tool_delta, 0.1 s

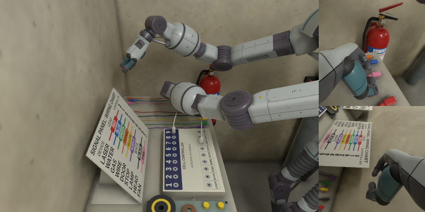R -171 447 970, -54 83 13, -36 -9 -93, 8, tips 24 38 133, 26 79 135, 9 54 92. L 198 752 1113, 62 78 -7, -10 0 -99, 12, tips 24 -34 133, 26 -80 135, 8 -54 92. Base. Camera 761, -2 56 83, 100 3 0

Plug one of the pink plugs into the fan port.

R500500500t500500500i500500499m500500500 L506501507500500500499t500499500i500502500m500500501 B500500500
